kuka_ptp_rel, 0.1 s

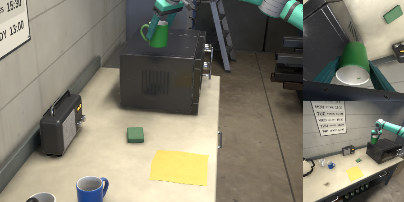R joints 34 111 -89 55 85 -88 55, 875 -157 371, 36 -26 -90, 57 82 -1, 79. Camera 632 1539 852, 14 -90 -42, -99 -16 2

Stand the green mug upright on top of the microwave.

PTP_REL {A1 3.17, A2 0.10, A3 0.63, A4 2.60, A5 0.45, A6 0.38, A7 -0.29}
GRIP(69.1)
